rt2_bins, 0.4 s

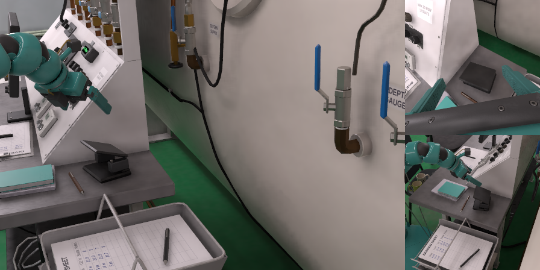R 550 111 187, 48 51 -71, 73 -68 0, 110. Camera 420 -1136 542, 30 89 -34, 94 -33 -5

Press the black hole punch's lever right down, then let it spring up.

0 127 126 132 128 128 128 1
